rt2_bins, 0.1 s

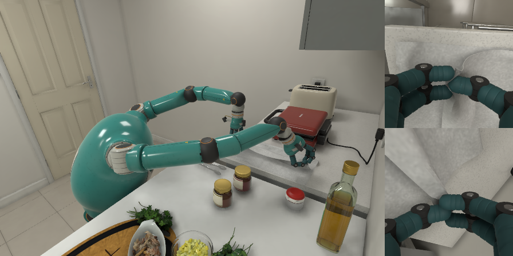R 838 -250 58, 63 -7 -78, 77 20 60, 0, tips 0 -6 129, 12 -1 129, -12 3 131. L 602 0 49, 0 0 -100, 71 71 0, 0, tips 0 8 129, 12 -3 130, -12 -3 130. Camera 304 -970 614, 6 90 -43, 99 -10 -7

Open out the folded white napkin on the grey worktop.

0 128 128 128 128 128 128 255 128 128 128 128 128 128 128 128 128 128 128 128 128 128 128 255 128 128 128 128 128 128 128 128 128
